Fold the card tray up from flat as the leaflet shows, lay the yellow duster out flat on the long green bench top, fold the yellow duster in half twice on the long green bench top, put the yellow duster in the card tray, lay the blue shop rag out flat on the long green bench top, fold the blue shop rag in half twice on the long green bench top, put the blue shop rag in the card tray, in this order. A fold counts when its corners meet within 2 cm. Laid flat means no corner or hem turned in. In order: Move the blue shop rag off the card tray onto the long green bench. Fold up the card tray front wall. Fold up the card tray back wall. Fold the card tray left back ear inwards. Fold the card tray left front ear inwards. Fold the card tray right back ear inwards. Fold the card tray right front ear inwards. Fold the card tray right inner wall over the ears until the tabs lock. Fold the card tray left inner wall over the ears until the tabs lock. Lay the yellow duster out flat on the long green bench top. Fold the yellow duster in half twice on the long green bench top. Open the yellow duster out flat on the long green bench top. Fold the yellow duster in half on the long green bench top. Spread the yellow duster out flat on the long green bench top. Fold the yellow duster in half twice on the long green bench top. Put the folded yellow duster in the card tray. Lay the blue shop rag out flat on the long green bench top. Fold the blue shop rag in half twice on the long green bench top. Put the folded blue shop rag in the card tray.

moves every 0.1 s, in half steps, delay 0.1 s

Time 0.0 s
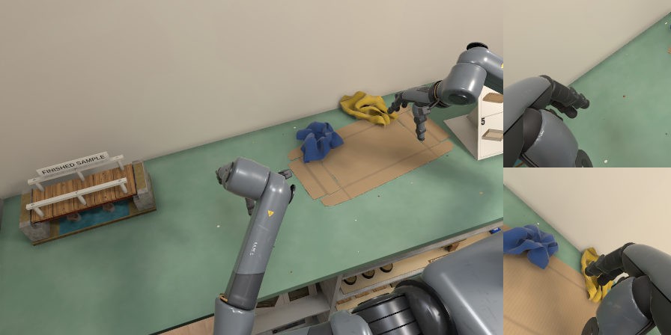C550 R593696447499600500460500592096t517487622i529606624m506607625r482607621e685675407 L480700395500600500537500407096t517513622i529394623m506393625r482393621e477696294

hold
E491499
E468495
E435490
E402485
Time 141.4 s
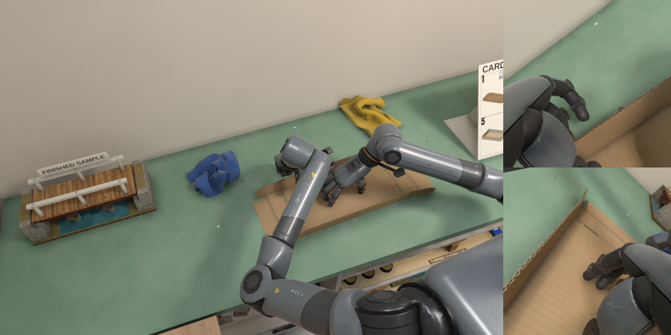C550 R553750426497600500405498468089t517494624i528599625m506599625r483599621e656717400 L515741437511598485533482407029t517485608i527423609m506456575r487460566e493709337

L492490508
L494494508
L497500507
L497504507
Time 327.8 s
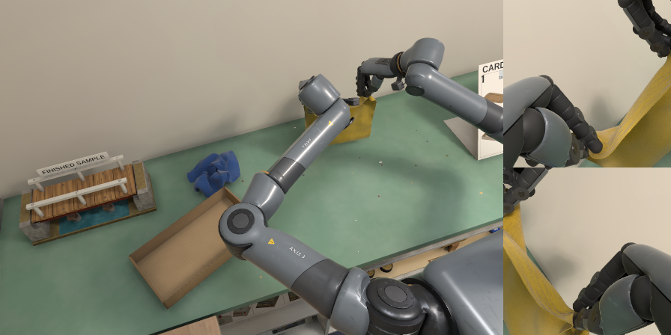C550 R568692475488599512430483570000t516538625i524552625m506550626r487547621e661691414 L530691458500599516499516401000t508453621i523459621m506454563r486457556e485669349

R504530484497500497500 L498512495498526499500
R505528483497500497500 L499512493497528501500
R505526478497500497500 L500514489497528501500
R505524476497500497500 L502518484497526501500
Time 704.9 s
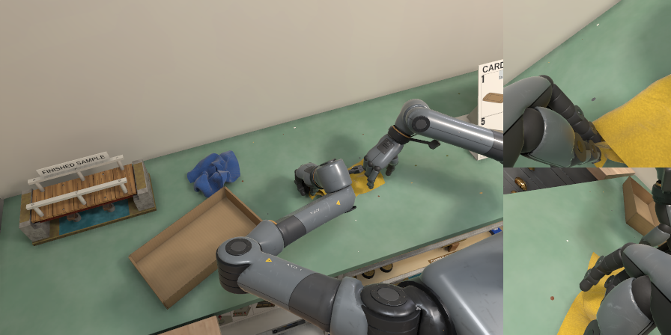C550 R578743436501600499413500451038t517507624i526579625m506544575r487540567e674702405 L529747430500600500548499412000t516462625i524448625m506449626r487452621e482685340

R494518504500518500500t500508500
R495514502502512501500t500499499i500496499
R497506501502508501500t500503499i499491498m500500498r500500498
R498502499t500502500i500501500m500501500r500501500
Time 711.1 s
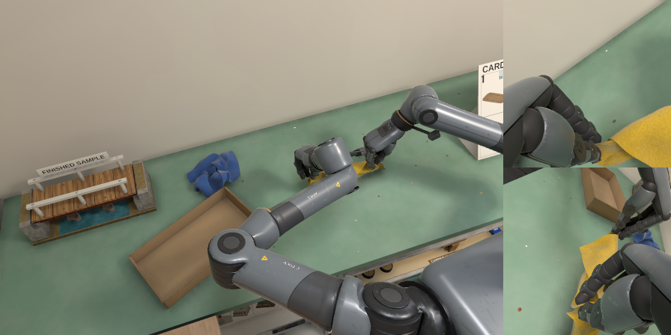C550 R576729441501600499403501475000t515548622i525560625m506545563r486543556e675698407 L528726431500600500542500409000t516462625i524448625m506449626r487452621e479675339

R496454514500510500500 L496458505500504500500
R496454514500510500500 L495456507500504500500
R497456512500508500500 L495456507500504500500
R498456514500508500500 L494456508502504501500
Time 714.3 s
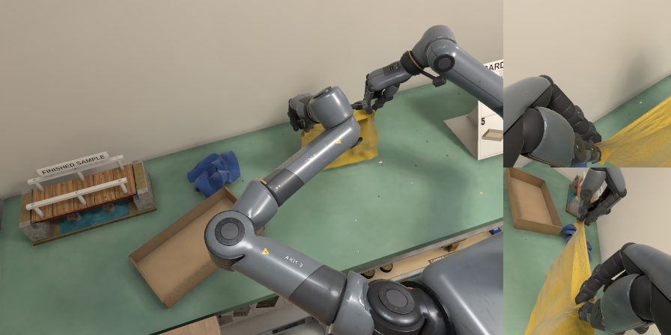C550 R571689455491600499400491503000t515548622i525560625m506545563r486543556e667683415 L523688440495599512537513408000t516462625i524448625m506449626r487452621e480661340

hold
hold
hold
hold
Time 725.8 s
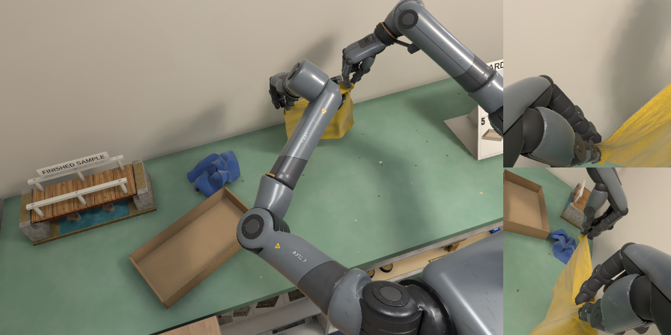C550 R558681475492600498401492491000t515548622i525560624m506545563r486543556e642670420 L512686460495599512537513408000t515462625i524448625m506449626r487452621e494682356

hold
hold
hold
hold
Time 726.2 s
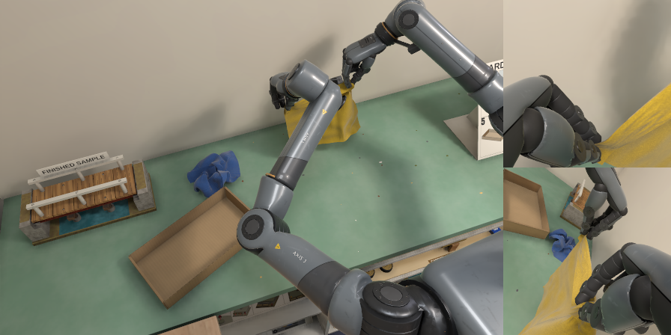C550 R558681475492600499401491491000t515548622i525560624m506545563r486543556e642670420 L512686460495599512537513408000t515462625i524448625m506449626r487452621e494683356

hold
hold
hold
hold
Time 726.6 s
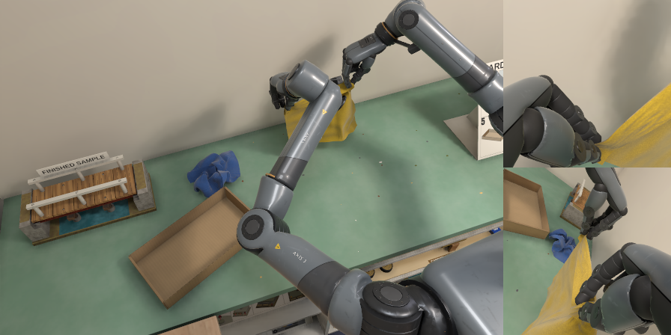C550 R558681474492600499401491491000t515548622i525560624m506545563r486543556e642670420 L512686460495599512537513408000t515462625i524448625m506449626r487452621e494683356

hold
R499522502 L502510501
R498542504 L502522501
R499552502 L502530501
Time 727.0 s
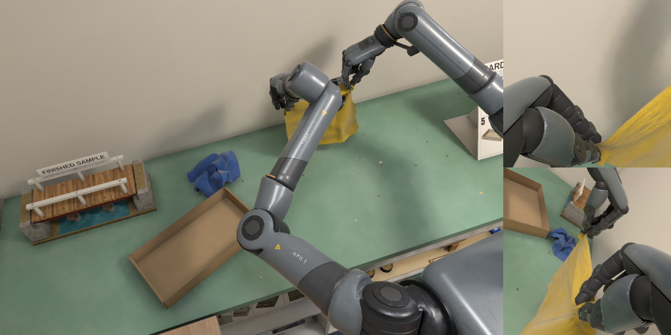C550 R558684475492600499401491491000t515548622i525559624m506545563r486543556e643671420 L512687460495599512537513408000t515462625i524448625m506449626r487452621e494683356

R500548500 L500532500
R500542500 L501528498
R503536493e516514498 L504520491
R517530459498498499500 L518520458
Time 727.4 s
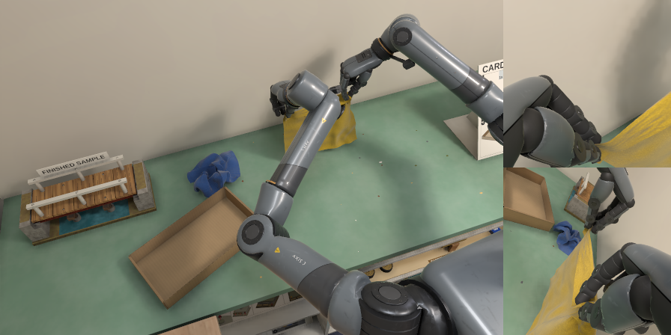C550 R558694475492600499401492491000t515548622i525559624m506545563r486543556e644677420 L512693460495599512537513408000t515462625i524448625m506449626r487452621e493686355

R534526423499494497500 L532522422498500499500
R543530401501492498500 L540530404496500498500e471536449
R542538398501494498500 L539538401494500498500
R540554408499494497500 L536554409494500498500
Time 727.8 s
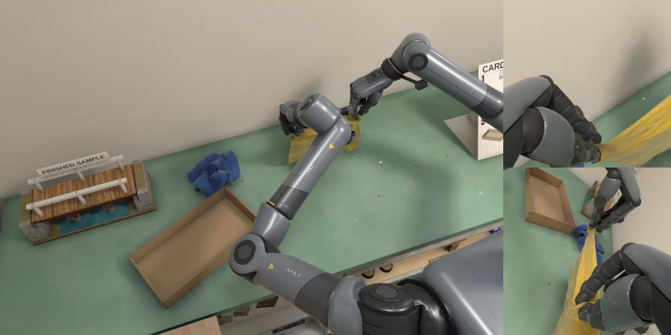C550 R565701459493600499401493487000t515548622i525559624m506545563r486543556e658684417 L519699444495599511537512408000t515462625i524448625m506449626r487452621e489692346

R536566418499492497500 L534566419494500498500
R532576422499492497500 L532576422494500498500
R529578425499492497500e556528465 L531580424494500498500e491536442
R531580426497494497500 L530582428494500498500
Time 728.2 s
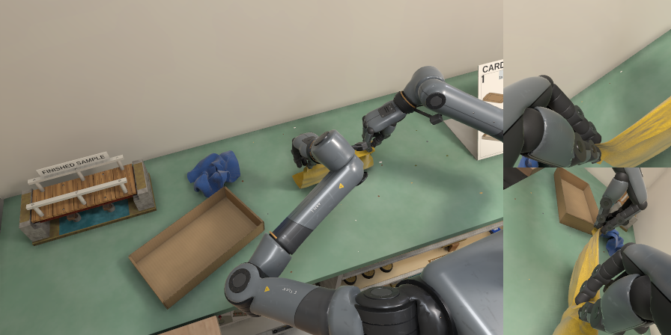C550 R572716441495600499402495482000t515548622i525559624m506545563r486543556e673693409 L526714426497600509537509408000t515462625i524448625m506449626r487452621e486702334

R530580428500494496500 L528582432494500500500
R528580432500492496500 L529580436494500498500
R527576435499492497500 L528576438494500498500
R525568441499494497500 L526570442494500498500
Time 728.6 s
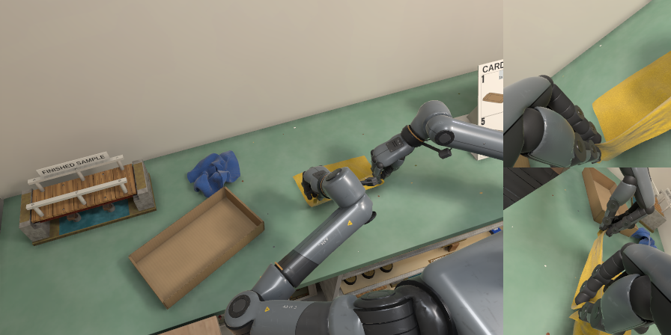C550 R579733426497600499403497477000t515548622i525559624m506545563r486543556e683698401 L532731412498600505537506407000t515462625i524448625m506449626r487452621e485709321

R520558446501494498500 L524560447494500498500e502514458
R518548456501492498500 L518546456
R514536467500492496500 L514534467496500498500
R510524476500494496500 L509524478494500498500
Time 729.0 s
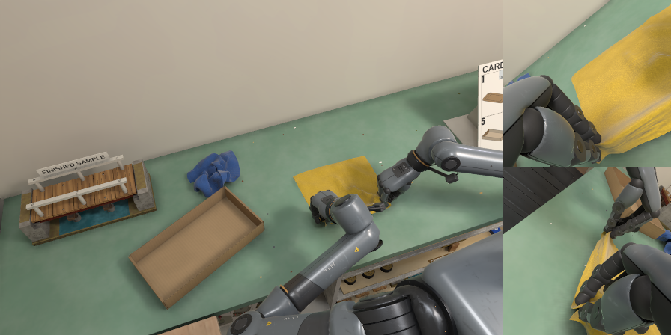C550 R583745415499600499404499472000t515548622i525559624m506545563r486543556e690701394 L537743401499600502538502407000t515462625i524448625m506449626r487452621e486713312

R506514485501494498500 L505514487
R503508493 L502506494496500498500
L501502498
L500500500
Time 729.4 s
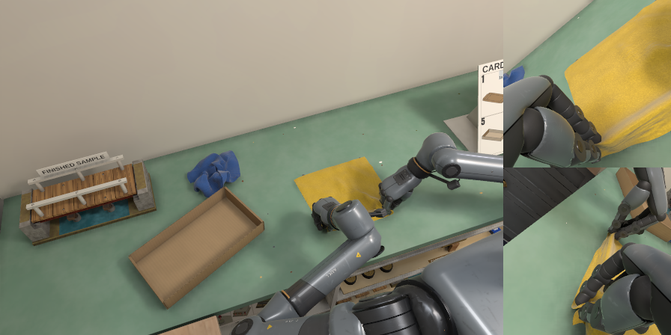C550 R584748412500600499405500469000t515548622i525559624m506545563r486543556e691702393 L538746398501600499538499407000t515462625i524448625m506449626r487452621e487714310

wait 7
R501498498 L501496498498500499500
R502498496 L502490494494500498500
R502498494 L503486493491500496500
R502500494 L503484493487500495500
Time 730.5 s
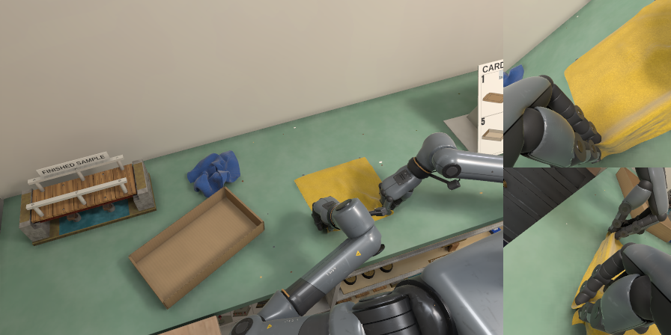C550 R584747412500600499405500469000t515548622i525559624m506545563r486543556e691702393 L538745398502600498538497407000t515462625i524448625m506449626r487452621e487714310

R502500494 L501492492483500495500
R502502494 L503502493483500495500
R502502496500498500500 L500510500494500498500
R502504496 L497514507506500502500
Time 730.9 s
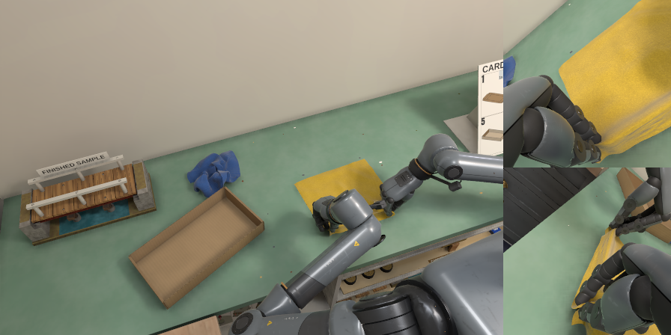C550 R585747411500600499405500469000t515548622i525559624m506545563r486543556e691702392 L539743396505599486537485408000t515462625i524448625m506449626r487452621e487714313

R502504496 L494516508511500505500
R502504496 L496514509513500505500
L498510506511500505500
R500502500 L498506504507500503500
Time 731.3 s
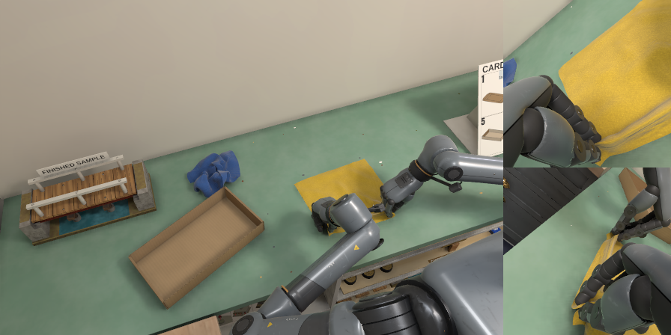C550 R585748410500600499405500468000t515548622i525559624m506545563r486543556e692702392 L538746398503600493537492408000t515462625i524448625m506449626r487452621e487715311

L497504503
L497502501502500501500
L500500500
hold
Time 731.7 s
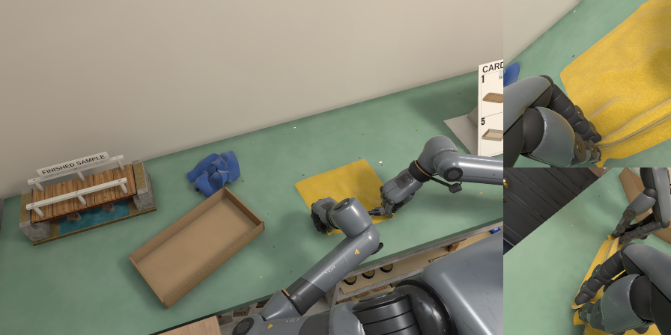C550 R585748410500600499405500468000t515548622i525559624m506545563r486543556e692702392 L538747398501600496538496407000t515462625i524448625m506449626r487452621e487715310

R501500498 L500500500
R500506500 L500506500
R500512500 L500512500
R500510500 L500512500
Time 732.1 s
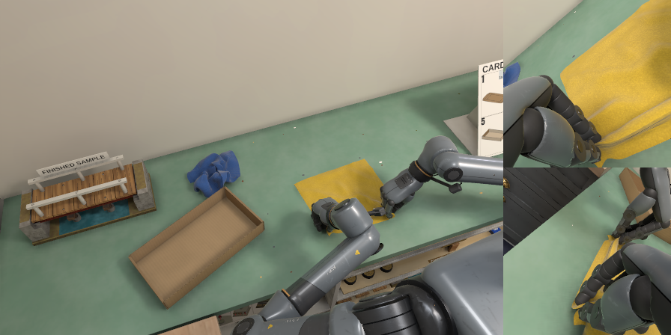C550 R585749410500600499405500468000t515548622i525559624m506545563r486543556e692702392 L538748398501600497538496407000t515462625i524448625m506449626r487452621e487715310

hold
hold
hold
R502502501t503508497i499489496m500499501r500500501 L502502496t503481494i499509497m500505497r500498500
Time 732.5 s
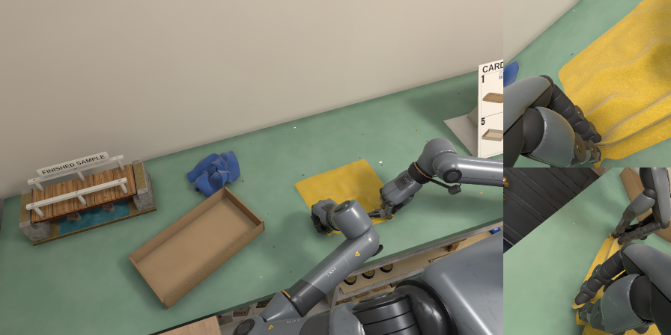C550 R585750410500600499405500468000t515548622i525559624m506545563r486543556e692703392 L538749398501600497538496407000t515462625i524448625m506449626r487452621e488715310

R507502503t502493501i500499499m500499504r500499505 L504502491t502496497i500496500m500493499r499492500
R511502505t502477502i501511500m500499508r500497507 L506502485t501513499i502482500m500485500r498481501
R513502505t502476502i502515501m500499509r500499506 L507502483t501520499i502478500m500482499r498478500
R509500504t501474501i501516501m500499508r500500506 L505500487t501521500i502479499m500486499r499485500
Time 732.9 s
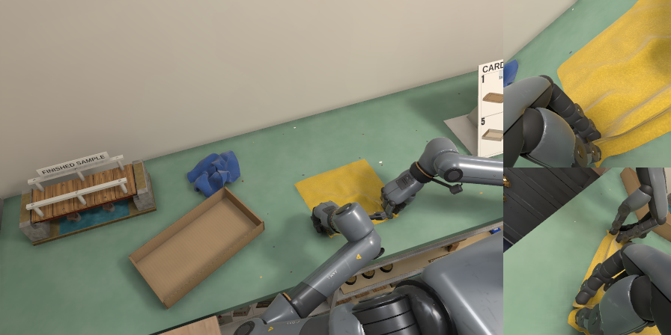C550 R586750410500600499405500468000t516537623i525564624m506544569r487540562e692702391 L539749396501600497538496407009t517466624i525441626m506439625r486440622e488715309

R507502503t501480499m500500504r500500504 L505502489t500512499i502483497m500489499r499490499
Rt501485499 Lt500504500i501489497r499494500
Rt500490499i500503500 L501500498i501493497
Rt499501500i500502500 Li500501500
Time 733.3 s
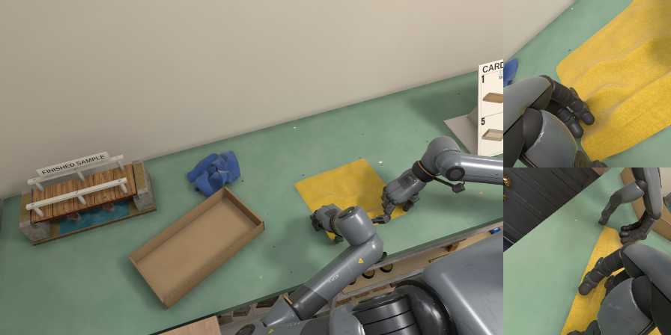C550 R588750411500600499405500468029t518513623i526575625m506544574r487540566e694701391 L540749394501600497538496407043t517482624i527420623m506426624r485426621e488716307

Rt499505501 Lt500499500i499505502
Rt500507501i500501500 L500500500
Li500504501
Rt500501500i500499500
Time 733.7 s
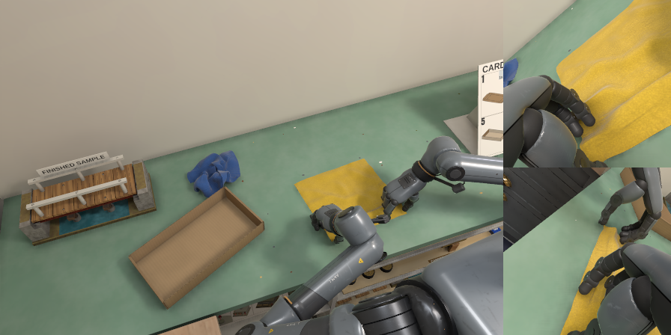C550 R588750411500600499405500468026t517517624i526576625m506544574r487540566e694701391 L540749394501600497538496407041t517482624i526424624m506425624r485425621e488716307

Rt500507499i499493499m500500499r500500499
Rt501513498i499487498m500500497r500500497
Rt501516497i499485497 L499490502502502501500t500505500i500495500m500494500r499494500
Rt501510498i499490498m500500497r500500497 L498474506504504502500t500511500i501489500m500489500r499489500
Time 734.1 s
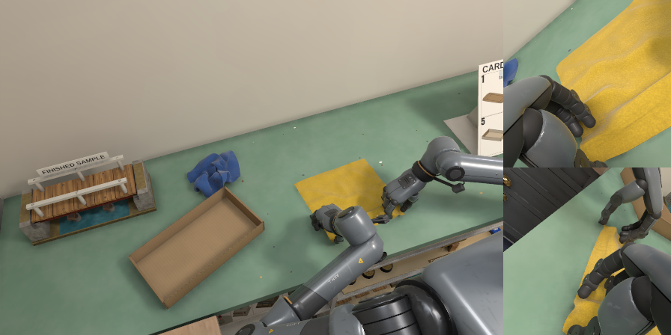C550 R588750411500600499405500468013t517525623i525567623m506544573r487540565e693701391 L540749394501600497537496407040t517482624i526425624m506425624r485425621e488716307

Rt500504500i500497500m500500497r500500497 L494466515504512502500t500516500i501484500m500484500r499485500
Rt499498501i500501501m500500497 L490466528504524500500t500518500i502482500m500483500r498483500
Ri500503502m500500497r500500497 L489472537503532499500i501488500m500487500
Rm500500497r500501498 L488482538500534500500m500493500
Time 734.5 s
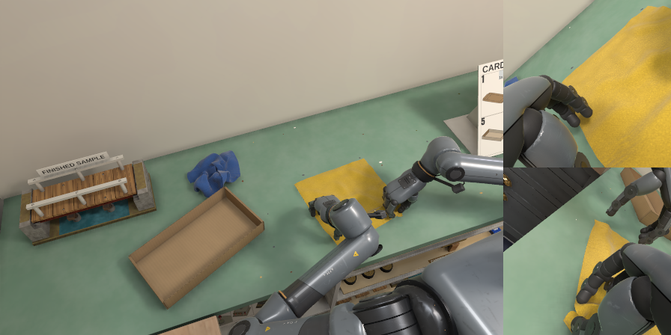C550 R588750411500600499405500468005t517531622i525562623m506544569r487540561e693701391 L538742399500600499525499403077t517500624i528406625m506407625r483407622e485713308

Rt500498501m500500499r500501499 L488486538500534500500
Rm500500501r500501501 L488488538500534500500
Rm500500503r500500502 L487488538502534501500
Rt500499501m500500503r500499503 L487488538503534499500
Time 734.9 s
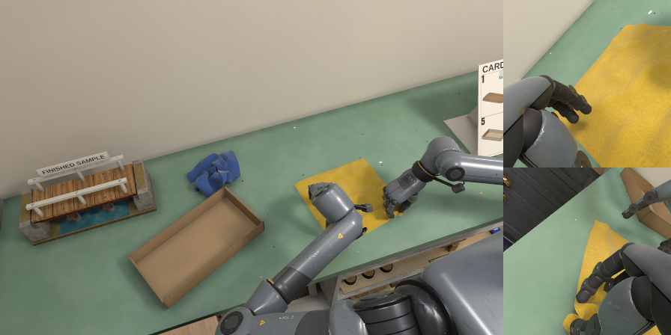C550 R588750411500600499405500468007t517529623i525563624m506544568r487541560e693701391 L535740407500600499499499400084t517504624i528403625m506403625r483403621e482707311

Ri500501501m500500503r500499503 L489490537501534498500
L489490537500534500500
Rm500500502r500500502 L491492537500534500500
Ri500499500 L495496539501534498500
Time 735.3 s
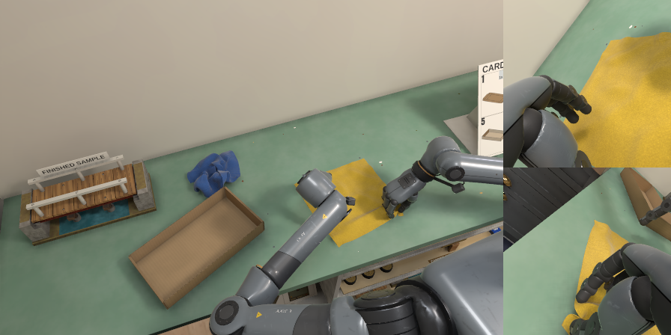C550 R588750411500600499405500468008t517529623i525563625m506544571r487540563e693701391 L533737415499600499474499404084t517504624i528403625m506403625r483403621e479701316

Rt500501500 L497500538501534498500
Rm500500501r500500501 L500506537500534500500
L501508535500534500500
L503508536500534500500
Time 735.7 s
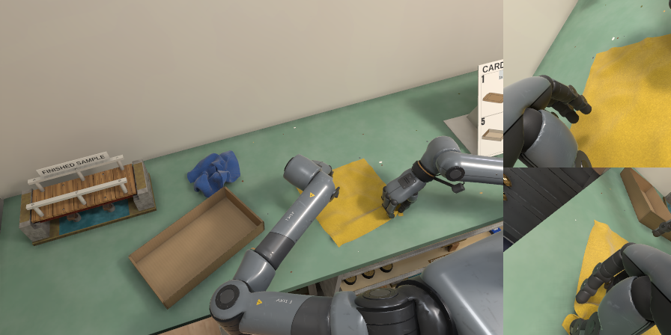C550 R588750411500600499405500468007t517530623i525563625m506544573r487540565e693701391 L532738423500600499450499414084t517504624i528403625m506403625r483403621e479698323

L503506536502534501500
L502506538502536501500
L500508537500536500500
L500508537500534500500
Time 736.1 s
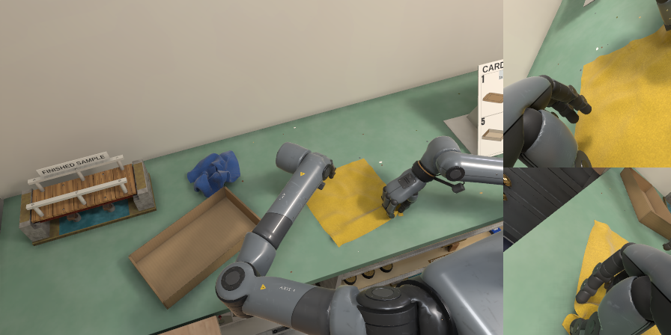C550 R588750411500600499405500468007t517530623i525563625m506544573r487540565e693701391 L533740431499600499429499430084t517504624i528403625m506403625r483403621e482696332

L501506535500532500500
L502506531500530500500
L502504527500526500500
L500504520500518500500
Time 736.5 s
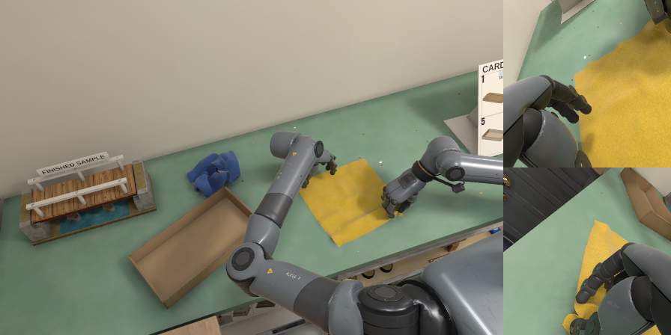C550 R588750411500600499405500468007t517530623i525563625m506544573r487540565e693701391 L533741439500600499414499449084t517504624i528403625m506403625r483403621e487695342

L501502513502510501500
hold
L500500500500502500500
L498500499
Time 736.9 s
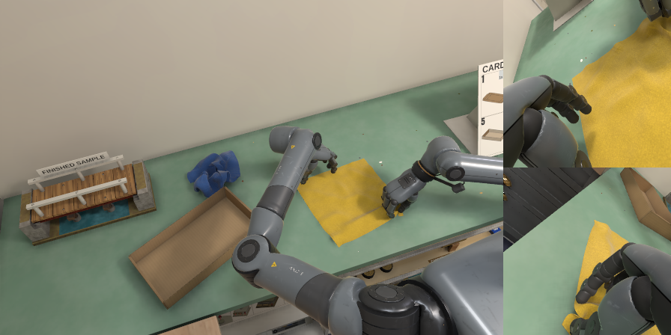C550 R588750411500600499405500468007t517530623i525563625m506544573r487540565e693701391 L533742441499600500411499455084t517504624i528403625m506403625r483403621e490695347

hold
hold
L511502505e501494507
L522506509500502500500
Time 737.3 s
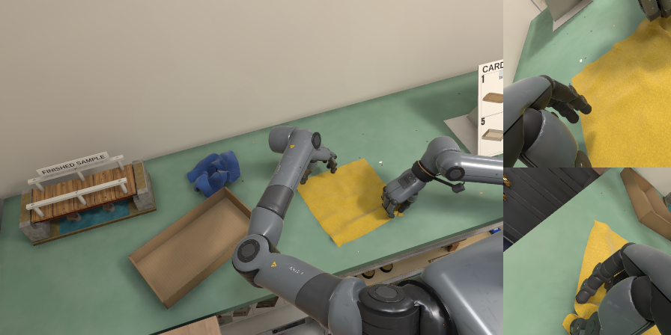C550 R588750411500600499405500468007t517530623i525563625m506544573r487540565e693701391 L533742441500600499411499455084t517504624i528403625m506403625r483403621e490695347

L532510516500504500500
L540514519500506500500
L538518518
L531520513500504500500
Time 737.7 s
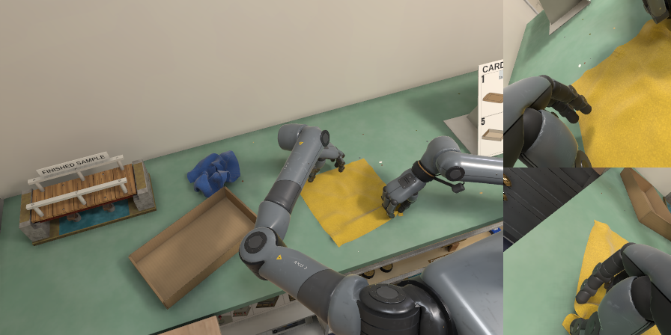C550 R588750411500600499405500468006t517530623i525562625m506544573r487540565e693701391 L541744445500600499409499458084t517504624i528403625m506403625r483403621e494695351

L522520509
L517514507
L509508504
L504502502
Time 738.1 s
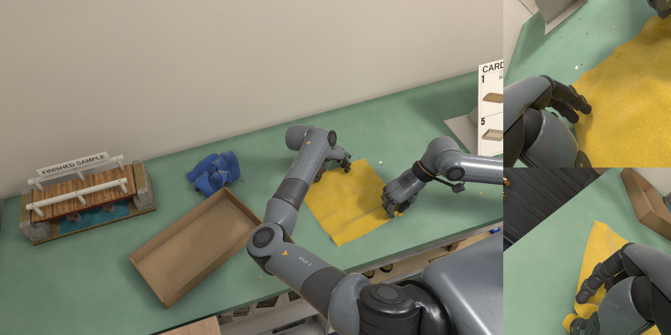C550 R588750411500600499405500468006t517530623i525562625m506544573r487540565e693701391 L545748446500600499409499459084t517504624i528403625m506403625r483403621e498696354

hold
hold
R502502501t500498500i500501500m500500501 L500504500
R504502502t500494500i501506500r500500501 L500510500
Rt500488500i501512500m500500502 L500512500
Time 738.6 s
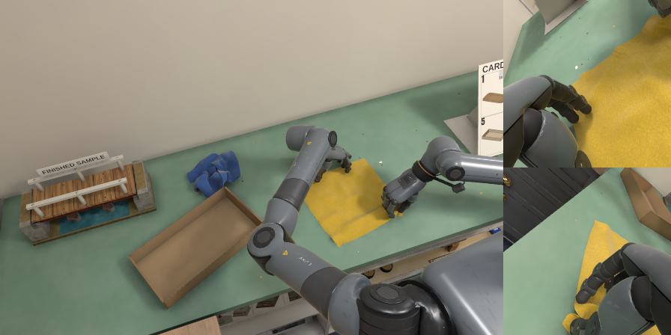C550 R588750411500600499405500468007t517530623i525563625m506544573r487540565e694701391 L545748447500600499409499459084t517504624i528403625m506403625r483403621e498696354

Rt500488500i501512500r500500501 L500508500
R503502497t500489500i501511500r500500501 L500504500
R504502491t500492500i501507500 L500504500
R505502489t500494500i501505500
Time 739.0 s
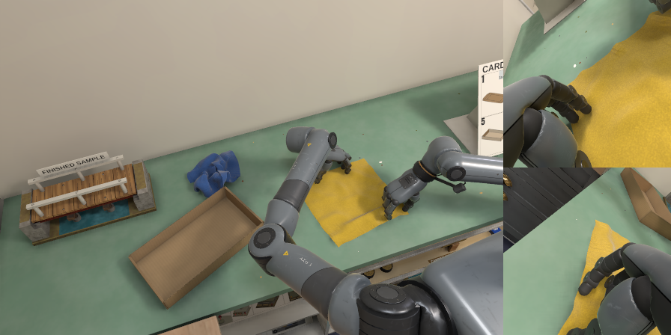C550 R588750411500600499405500468025t517518623i526576624m506544575r487540566e694701390 L545750447500600499409500459084t517504624i528403625m506403625r483403621e499697354

R505502487i500504501
R506502485i500503501
R506502485t500501501i500501501
R505502489t500509500i499493500m500500499r500500499
